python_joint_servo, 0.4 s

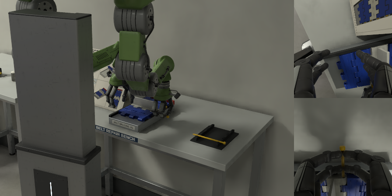R joints -6 -5 45 55 141 116 -22, 508 -157 38, 0 0 -100, -98 20 0, 1, tips 18 -9 130, 18 8 130, -18 8 130, -18 -9 131. L joints -20 -15 65 49 138 122 -50, 473 53 91, 1 0 -100, 88 -47 0, 60, tips 18 38 146, 18 -38 147, -18 -44 147, -18 60 147. Torso joints 847. Base. Camera -1158 -752 795, 87 35 -35, 38 -92 1
right.servo_j([-0.097, -0.087, 0.785, 0.959, 2.461, 2.032, -0.380])
right.gripper.move(0.001)
right.move_thumb(0.018, -0.009, 0.130)
right.move_index(0.018, 0.008, 0.130)
right.move_middle(-0.018, 0.008, 0.130)
right.move_ring(-0.018, -0.009, 0.131)
left.servo_j([-0.356, -0.264, 1.137, 0.854, 2.402, 2.133, -0.871])
left.gripper.move(0.060)
left.move_thumb(0.018, 0.038, 0.146)
left.move_index(0.018, -0.038, 0.147)
left.move_middle(-0.018, -0.044, 0.147)
left.move_ring(-0.018, 0.060, 0.147)
torso.move(0.847)
base.move(0.000, 0.000, 0.000)

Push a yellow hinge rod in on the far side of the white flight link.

right.servo_j([-0.104, -0.088, 0.784, 0.961, 2.464, 2.031, -0.373])
right.gripper.move(0.000)
right.move_thumb(0.018, -0.004, 0.127)
right.move_index(0.018, -0.003, 0.122)
right.move_middle(-0.018, 0.000, 0.126)
right.move_ring(-0.018, 0.000, 0.125)
left.gripper.move(0.059)
left.move_thumb(0.018, 0.038, 0.147)
left.move_ring(-0.018, 0.061, 0.147)
